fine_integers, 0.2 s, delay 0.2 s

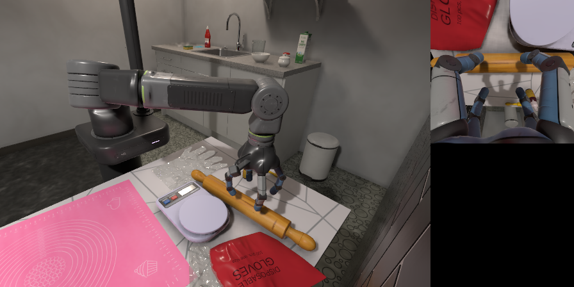R 596 129 89, 0 0 -100, -76 66 0, 90, tips 0 -54 147, 52 0 147, 0 52 147, -52 0 147. Camera 830 -249 482, -61 61 -51, 69 72 2
59627,12859,8926,-13045,28577,71,8999,0,-5356,14680,5244,-1,14677,2,5244,14678,-5244,0,14678

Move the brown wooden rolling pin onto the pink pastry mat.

59618,12900,7797,-13100,28519,55,9055,0,-5354,14680,5292,-1,14679,2,5291,14679,-5291,0,14680
